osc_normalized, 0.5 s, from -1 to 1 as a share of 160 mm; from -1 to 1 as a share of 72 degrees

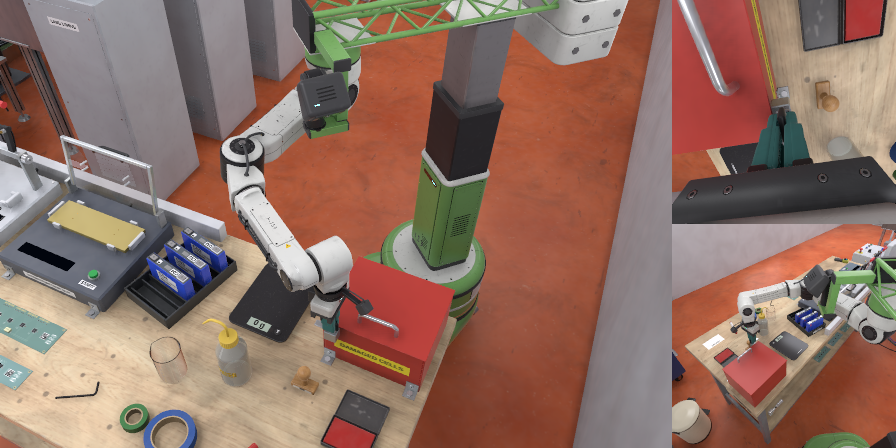R 528 540 167, 0 0 -100, 70 71 0, 9. Camera 766 1249 1271, -23 -65 -72, -94 34 0

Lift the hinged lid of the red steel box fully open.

[0.000, 0.000, 0.007, 0.003, 0.001, 0.003, 0.49]
